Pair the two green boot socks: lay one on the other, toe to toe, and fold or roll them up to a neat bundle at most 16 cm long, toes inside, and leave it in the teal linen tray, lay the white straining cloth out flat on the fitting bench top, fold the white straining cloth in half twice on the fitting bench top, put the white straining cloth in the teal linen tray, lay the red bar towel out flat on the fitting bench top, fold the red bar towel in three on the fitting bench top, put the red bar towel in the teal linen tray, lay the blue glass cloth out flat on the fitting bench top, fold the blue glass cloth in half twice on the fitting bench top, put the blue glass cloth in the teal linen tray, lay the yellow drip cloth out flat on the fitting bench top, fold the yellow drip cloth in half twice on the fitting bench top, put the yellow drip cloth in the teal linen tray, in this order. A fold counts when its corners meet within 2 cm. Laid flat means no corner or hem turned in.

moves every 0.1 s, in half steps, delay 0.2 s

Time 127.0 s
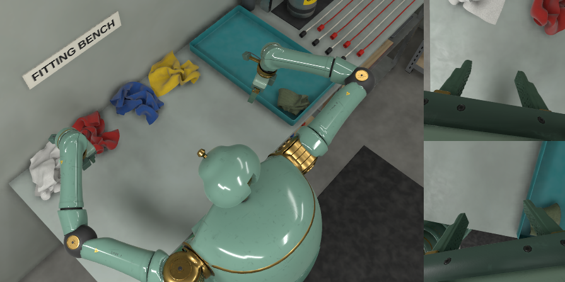C561 R544842491478597503533504594089e631787460 L397843412491599507570502571070e421809342

R424526432490472527500e424670562
R429518436496470521500
R432508443501470514500
R435500447505470514500
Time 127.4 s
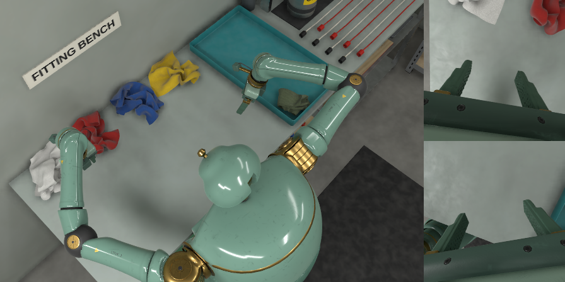C561 R531848481468594495519512597089e628801465 L397844412491599507570502571070e421809342

R440496450508470511500
R452494456509474508500e367558543
R462494463509478506500
R474496472508482504500
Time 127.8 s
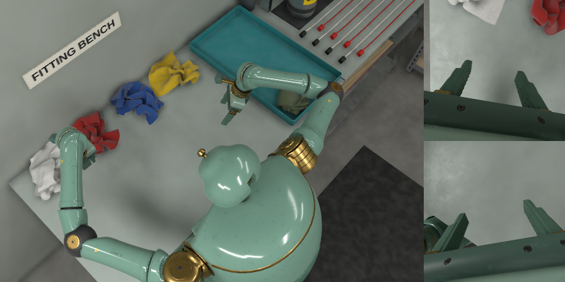C561 R515847469461592491495508600089e614821472 L397843412491599507570502571070e421809342

R483498480504488505500e398516527
R493502490500494503500
R502506499498498501500
R507508502
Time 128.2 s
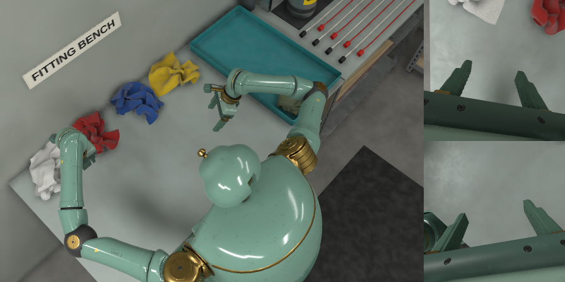C561 R506844461460591492481500598089e604824476 L397844412491599507570502571070e422809342

R508508504497500502500
hold
L506496501501500502497
L501504504501498502500
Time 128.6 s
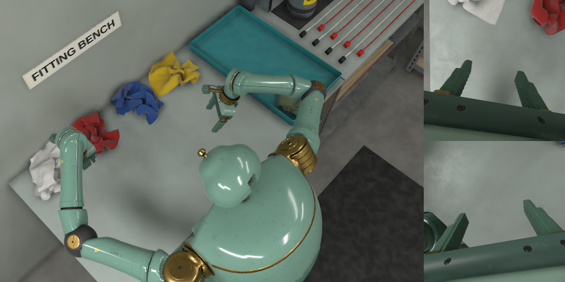C561 R505843461460591492479499598089e603824476 L397844412491599507570502571070e422809342

L497512510501494502495
L489524516502488503500
L483536520505484506494
L478544521503480508500
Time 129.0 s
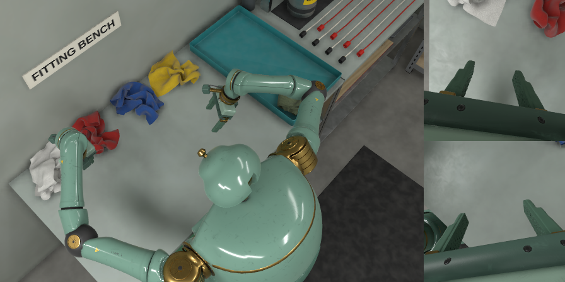C561 R505843461460591492479500598089e603824476 L396845413490599507569502573062e422810343

L477550520504478509494
L477554520504478509500
L476554518504478509494
L478554517504478509500
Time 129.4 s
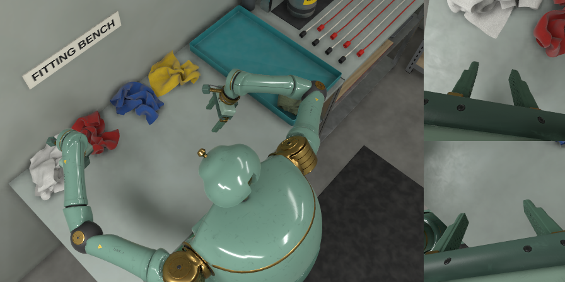C561 R505843461460591492479500598089e603824476 L390854418484598508558503582050e424815346

L481556514506476511494
L482558513507476510500
L481560512506478508500
L482558509504480509500
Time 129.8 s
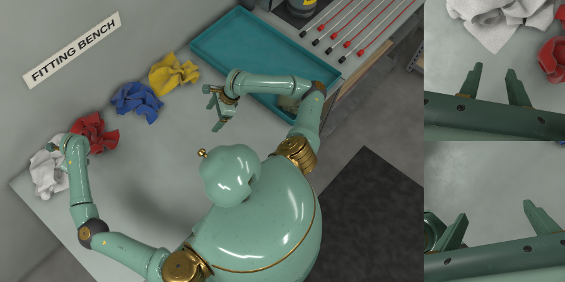C561 R505843461460591492479500598089e603824476 L383866422476597508543503590038e427820351

L485556506503482510500
L488552501502484509500
L493548500502486506503
L499538498502490506500
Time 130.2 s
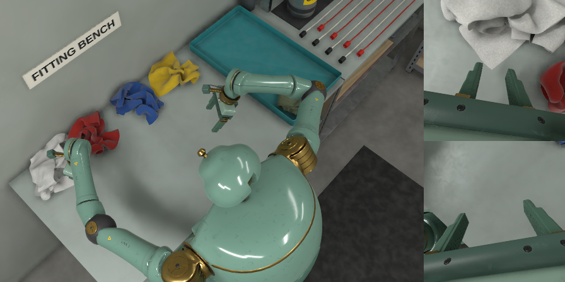C561 R505843461460591492479500598089e603824476 L378879425470595506529503596038e431825356

L504526495501492504495
L508514491
L512502489501498502500
hold
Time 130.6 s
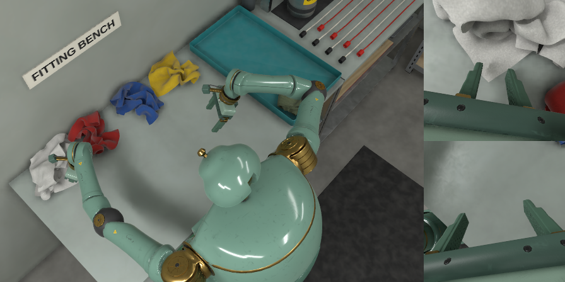C561 R505843461460591492479500598089e603824476 L375888426466594504520503598036e436826362

hold
hold
L516496491
hold
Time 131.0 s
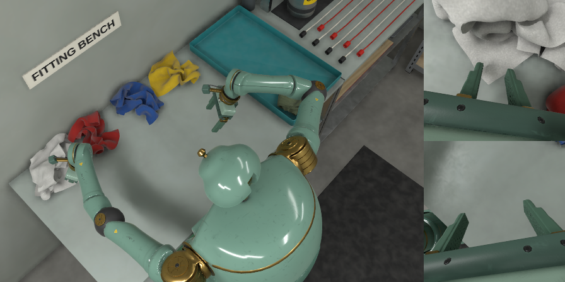C561 R505843461460591492479500598089e603824476 L374889426465594504519503598036e436827362

hold
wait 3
L516496488
hold
hold
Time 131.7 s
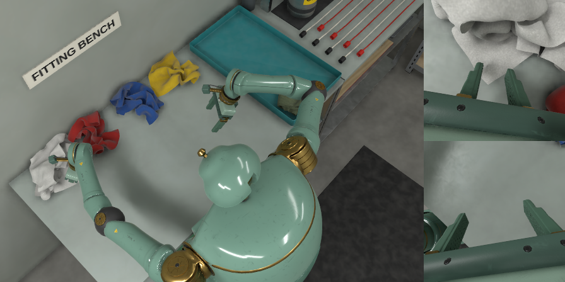C561 R505843461460591492479500598089e603824476 L374889426465594505519503598036e436827362

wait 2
L514498489
L513500488
L513500488
L514500489
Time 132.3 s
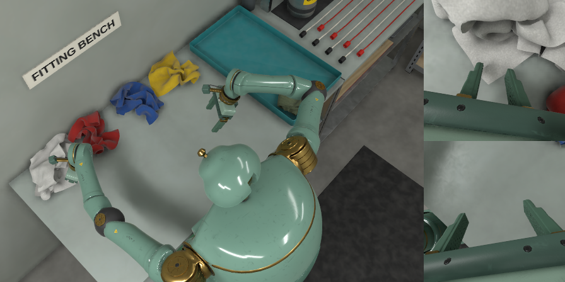C561 R505843461460591492479500598089e603824476 L374890426465594505519503598036e436827362

L514502489
L514502489
L513500488
L515498486
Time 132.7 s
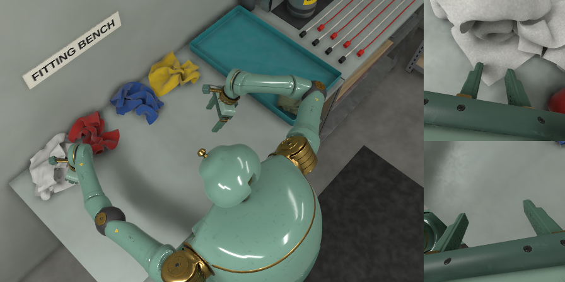C561 R505843461460591492479500598089e603824476 L374891426465594504519503598036e436827362

L515498486
L515498486497500500500
hold
hold
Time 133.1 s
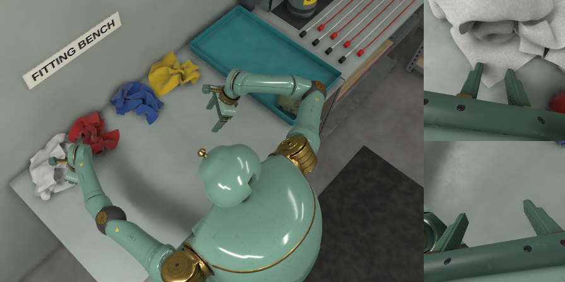C561 R505843461460591492479500598089e603824476 L373892426465594504519503598036e437827363

hold
L526486508508508507500
L522490499508508514500
L508500477504502515500
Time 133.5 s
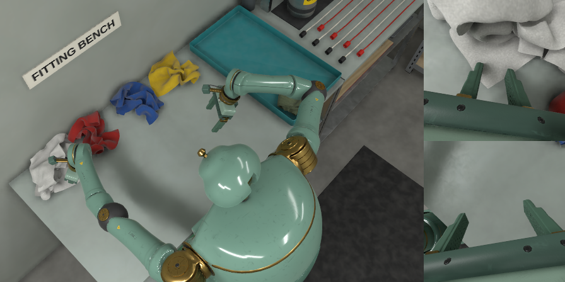C561 R505843461460591492479500598089e603824476 L373892427465593504520503598036e438826365

L504504475502502516500
L510498490504504515500
L514498495502504513500
L512498496502504509500
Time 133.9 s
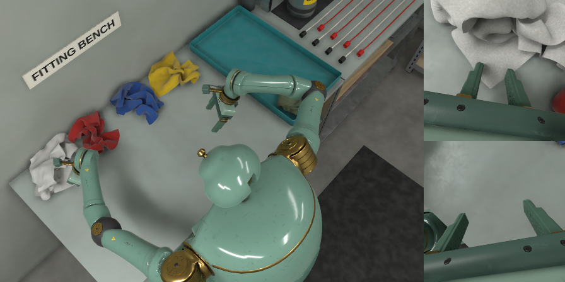C561 R505843461460591492479500598089e603824476 L373891425453588510523502597036e433831355

hold
hold
hold
hold
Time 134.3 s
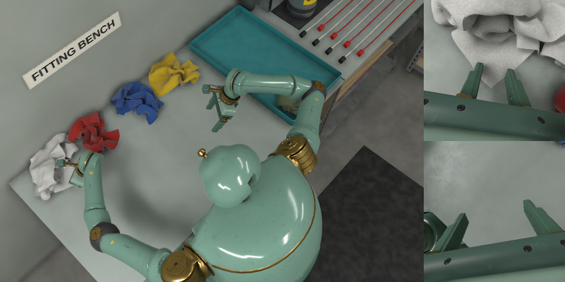C561 R505843461460591492479500598089e603824476 L374891425449585512525501597036e432833352

hold
L508500497
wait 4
L508502497
L508504497
L508504497
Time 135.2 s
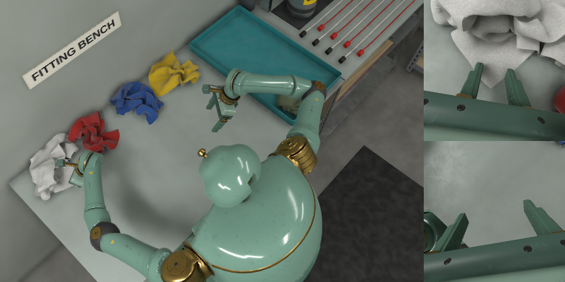C561 R505843461460591492479500598089e603824476 L374891425449585512525501597036e432833352

L506504495
L506504495
L508504497
L508504497
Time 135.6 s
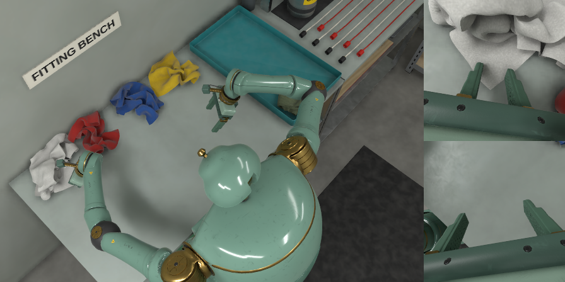C561 R505843461460591492479500598089e603824476 L373892426449585512525501597036e433833353

L506504495499500498494
L508504494
hold
hold
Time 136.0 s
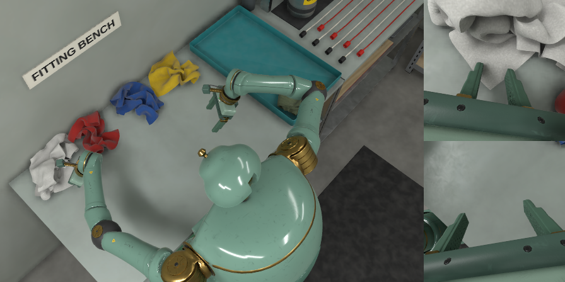C561 R506843461460591492479500598089e603824476 L373892426449585512525502597030e433833353

L509506496502500499496
hold
hold
hold
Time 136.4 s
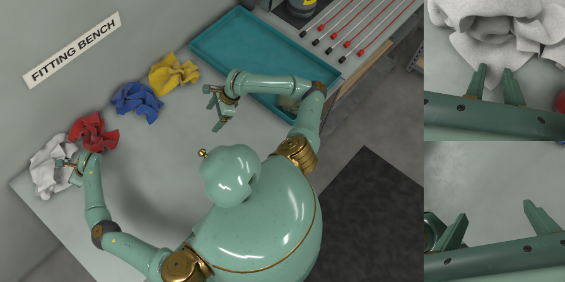C561 R506843461460591492479500598089e603824476 L373892426449585512525501597026e433833353

L508506494499500498495
hold
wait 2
L511506494499500498496
hold
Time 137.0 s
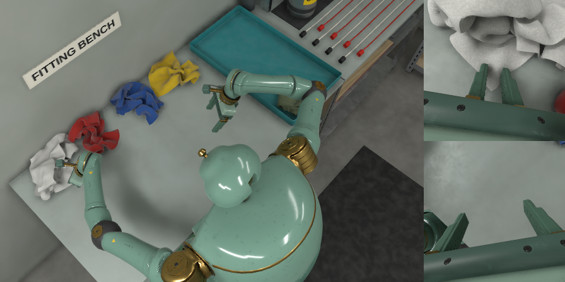C561 R506843461460591492479500598089e603824476 L372892426449585512525501597022e433833353

L509506496
hold
L511506494499500498495
hold
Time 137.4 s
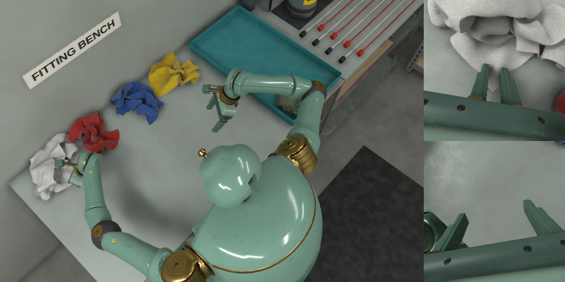C561 R506843461460591492479500598089e603824476 L372892426449585512525501597018e433833353

L510508493
hold
L510508493500500497496
hold
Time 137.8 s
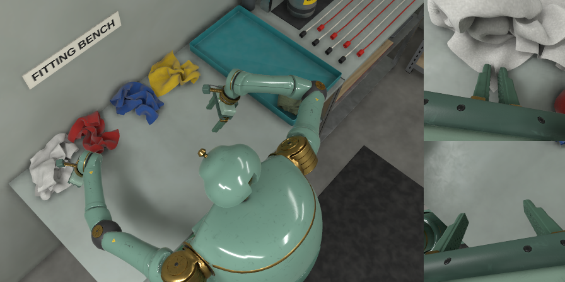C561 R506843461460591492479499598089e603824476 L372892426449585512525501597013e433833353

hold
hold
L511508494499500498497
hold
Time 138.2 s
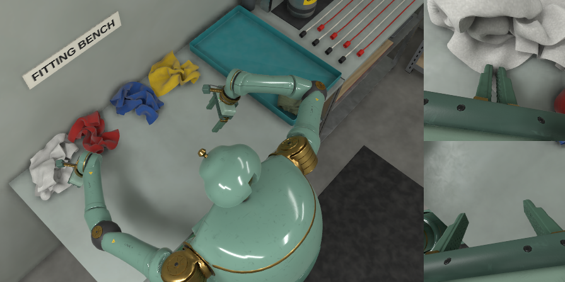C561 R506843461460591492479500598089e603824476 L372892426449585513525500597009e433833353

L510508493498500497505
hold
L510506493499500498495
hold
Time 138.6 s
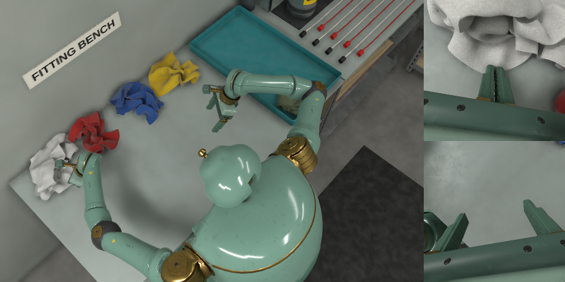C561 R506843461460591492479500598089e603824476 L372892426449585513525501597004e433833353

L508508494
hold
L511506494
hold
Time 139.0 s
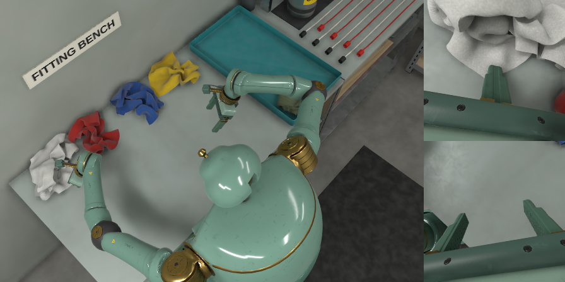C561 R506843461460591492479499598089e603824476 L372892426449585513525500597000e433833353

hold
hold
L512502493
L514496492496500498500
L517486492496498498500
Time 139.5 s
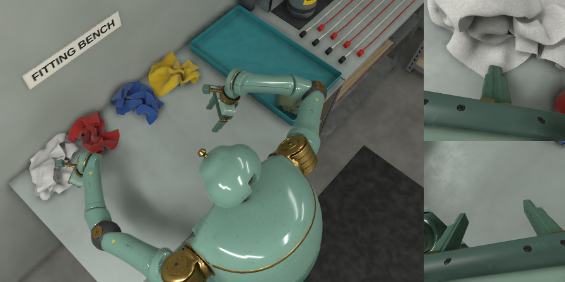C561 R506843461460591492479500598089e603824476 L373892426449585513525500597000e433833353

L520476493
L521472492
L520476493496500498500
L516480495
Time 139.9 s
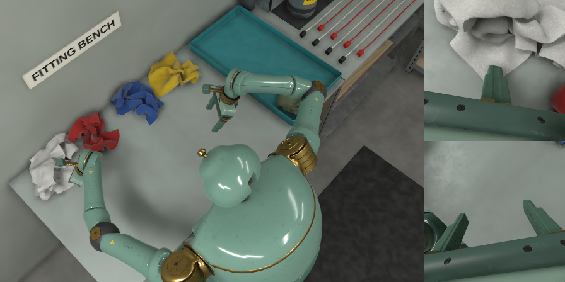C561 R505843461460591492479500598089e603824476 L374889425449585511524502597000e432833352

L516484498
L512490496
hold
hold
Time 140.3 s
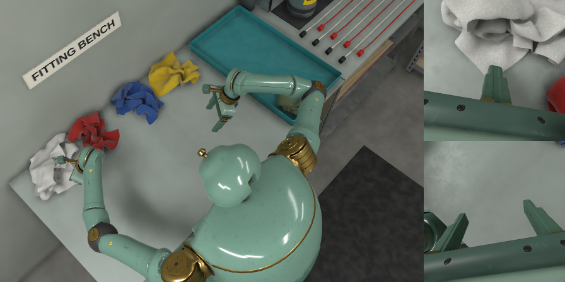C561 R505843461460591492479500598089e603824476 L376885425450586510524503597000e431832351

hold
L507502500500496500515
L504506499500490500540
L503510498500486500539
L502514496500486500511
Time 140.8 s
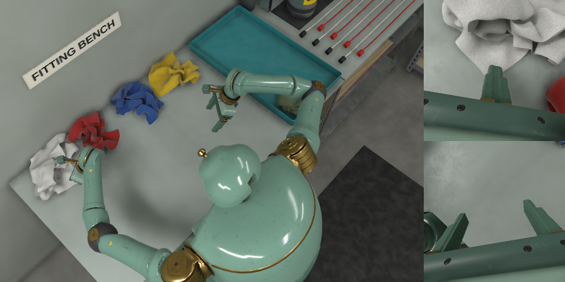C561 R505843461460591492479500598089e603824476 L376885425450586510523503597006e431831351

L502516496499490498500
L500516497
L502516499500498500500
L503514498
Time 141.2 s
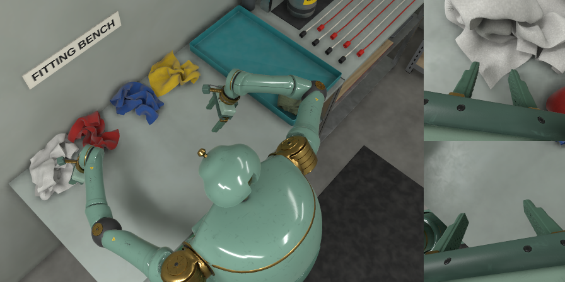C561 R505843461460591492479500598089e603824476 L374888425449586505514503599048e434832356

L506512495
L505506494
hold
hold
